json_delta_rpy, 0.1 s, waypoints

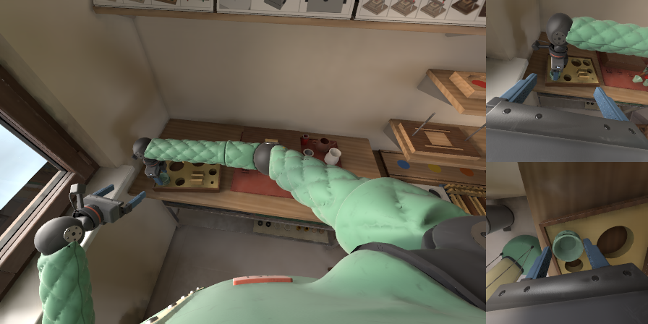R 726 250 73, 0 0 -100, 97 -24 0, 62. L 532 297 286, 78 -37 -50, -43 -90 0, 110. Base. Head -13 52. Camera 134 -12 866, 59 -14 -79, -22 -97 0

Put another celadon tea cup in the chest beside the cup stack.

{"right": {"position": {"x": 0.8, "y": -0.9, "z": 27.6}, "rotation": {"roll": -0.1, "pitch": 0.1, "yaw": -0.2}}, "left": {"position": {"x": 0.1, "y": 0.0, "z": 0.0}, "rotation": {"roll": 0.1, "pitch": 0.0, "yaw": 0.1}}, "base": {"forward": 0.0, "left": 0.1, "turn_left": 0.0}, "head": {"pan": 0.1, "tilt": 0.0}}
